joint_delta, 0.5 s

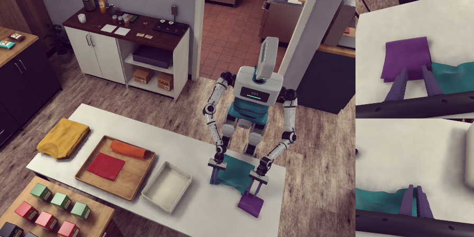R joints 75 10 -106 51 54 -41 64, 721 -94 18, 62 4 -78, 4 -100 -2, 10. L joints 44 19 -43 65 23 -52 26, 711 188 20, 67 -7 -74, -11 -99 0, 39. Torso joints 400. Base. Camera 1559 -15 1721, -59 -25 -77, -39 92 -1

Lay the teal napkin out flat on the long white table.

R482437519371519472510501 L508471502474449481554499 B500500500
